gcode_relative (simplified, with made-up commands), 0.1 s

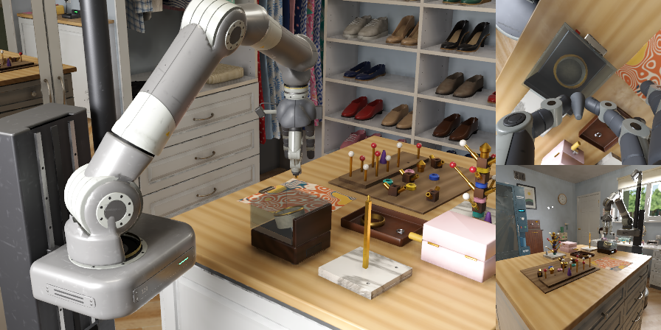R 172 603 230, 1 0 -100, -35 94 -1, 17, tips 0 -22 175, 30 94 176, 0 19 178, -30 94 176. Base. Camera 865 -888 823, -46 82 -34, 88 48 -2

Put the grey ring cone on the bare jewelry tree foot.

G91 G1 X8.5 Y-1.0 Z-2.2 A0.1 B-0.2 C-4.0 S2.4
